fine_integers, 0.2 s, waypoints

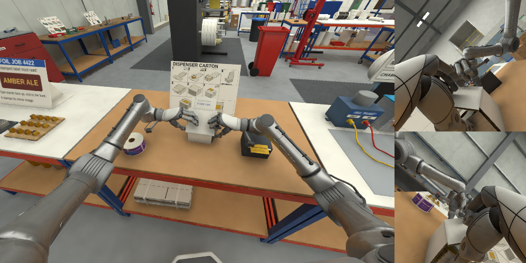R 639 -113 947, 29 67 -68, 15 67 73, 37, tips 9 -7 132, 23 45 69, 7 47 80, -11 43 71. L 675 -30 951, -7 -77 -64, 25 60 -76, 68, tips 11 -2 133, 24 -86 135, 7 -86 135, -7 -84 134. Base. Camera 139 -9 1428, 72 -7 -69, -9 -100 0
63859,-11305,94743,3715,26767,11387,3721,933,-731,13164,2261,4525,6893,674,4694,7988,-1066,4342,7111,67533,-3019,95065,4040,27710,-13193,6755,1070,-216,13347,2440,-8609,13549,673,-8573,13492,-654,-8380,13374,0,0,0

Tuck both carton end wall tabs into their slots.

63850,-11292,94762,3714,26765,11389,3556,987,-567,13240,2263,4526,6884,691,4711,8072,-1066,4340,7052,67512,-2912,95195,4095,27326,-13591,6652,1050,-266,13379,2442,-8648,13560,635,-8505,13562,-650,-8342,13350,3,1,0
